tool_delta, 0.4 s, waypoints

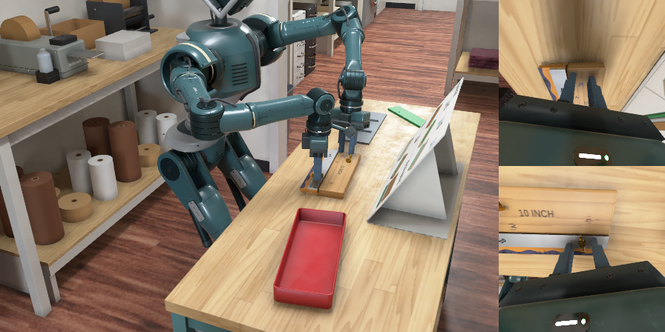R 170 714 1329, 0 100 0, -11 0 -99, 33. L 274 721 1484, -8 98 -20, 81 -5 -58, 22. Base. Camera 760, -1 46 89, 100 3 0

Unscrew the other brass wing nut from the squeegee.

R500501500500500456467 L502499505500501500500 B500500500
